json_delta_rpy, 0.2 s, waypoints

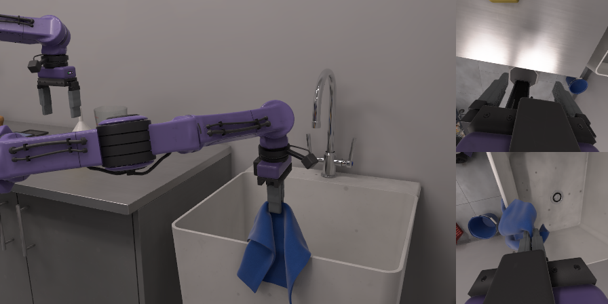R 497 -675 945, 13 0 -99, 99 0 13, 7. L 487 -48 1123, 0 0 -100, 0 -100 0, 94. Camera -438 -1007 1362, 86 42 -28, 43 -90 -1

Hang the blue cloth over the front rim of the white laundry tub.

{"right": {"position": {"x": 11.0, "y": -0.7, "z": -14.3}, "rotation": {"roll": 0.1, "pitch": -1.7, "yaw": 0.0}, "grip": 0.08}, "left": {"position": {"x": -0.1, "y": 0.4, "z": 0.0}}}
